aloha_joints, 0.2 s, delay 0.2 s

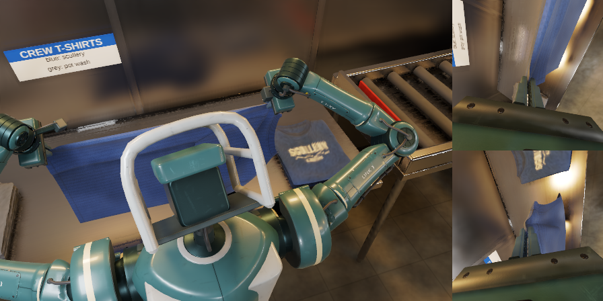R joints 120 70 -81 119 -89 96 -40, 431 -305 1281, 56 -1 -83, -83 2 -56, 4. L joints 101 69 -62 114 86 -98 -50, 457 325 1275, 55 -2 -84, -83 4 -55, 4. Torso joints 475. Base. Camera -301 43 1925, 66 -19 -72, -31 -95 -4
[1.754, 1.210, -1.083, 1.982, 1.506, -1.714, -0.874, 0.04, 2.086, 1.230, -1.408, 2.086, -1.558, 1.671, -0.694, 0.04, 0.475, 0.000, 0.000, 0.000]

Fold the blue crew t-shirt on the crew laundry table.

[1.830, 1.202, -1.027, 1.975, 1.540, -1.784, -0.866, 0.00, 2.173, 1.221, -1.369, 2.072, -1.514, 1.729, -0.699, 0.06, 0.475, 0.000, 0.000, 0.000]
